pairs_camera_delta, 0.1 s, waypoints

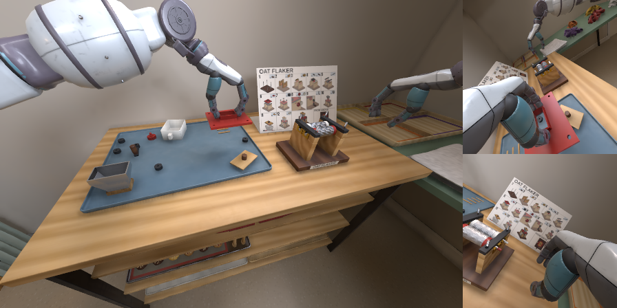R 530 -129 536, -6 71 70, -22 -69 69, 45, tips 22 25 153, 29 90 155, 6 91 154. L -12 -142 514, 2 78 63, -96 19 -20, 53, tips 22 -21 153, 30 -94 154, 6 -94 154. Camera 399, 0 -78 -62

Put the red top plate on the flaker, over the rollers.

R: position x=+0 y=+0 z=+0 rotation rx=+0.0 ry=+0.0 rz=+0.0 grip=-1 thumb thumb_x=+0 thumb_y=-1 thumb_z=+0 | L: position x=+40 y=-8 z=-6 rotation rx=+0.1 ry=-1.2 rz=-0.8 grip=-15 thumb thumb_x=+1 thumb_y=-19 thumb_z=-3 index index_x=+0 index_y=+12 index_z=-2 middle middle_x=+0 middle_y=+7 middle_z=-2
